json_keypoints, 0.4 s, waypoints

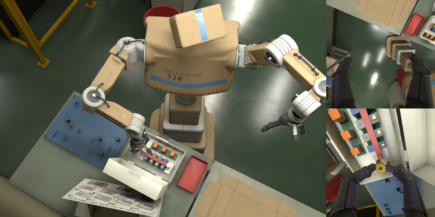R 366 -214 146, -1 0 -100, 70 -71 0, 17, tips 0 -17 145, 0 17 146. L 379 375 517, 0 0 -100, 0 -100 0, 126, tips 0 75 146, 0 -74 147. Base. Camera 882 -37 1718, -43 -5 -90, -8 100 -1
{"right": {"points": [367.3, -213.5, 266.4, 353.3, -200.7, 146.5, 379.4, -227.3, 146.4], "thumb": [0.0, -17.1, 145.4], "index": [0.0, 16.8, 146.0]}, "left": {"points": [378.9, 375.1, 636.7, 378.7, 301.9, 516.7, 378.7, 448.0, 516.6], "thumb": [0.0, 74.5, 146.0], "index": [0.0, -74.1, 146.5]}, "base": [0.0, 0.0, 0.000]}

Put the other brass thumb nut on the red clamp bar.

{"right": {"points": [371.2, -205.0, 257.5, 362.4, -197.6, 137.6, 379.6, -212.3, 137.5], "thumb": [0.0, -2.2, 139.5], "index": [0.0, -6.9, 135.2]}, "left": {"points": [378.1, 374.4, 636.9, 378.1, 301.2, 517.0, 378.0, 447.3, 516.8]}, "base": [0.0, 0.1, 0.000]}
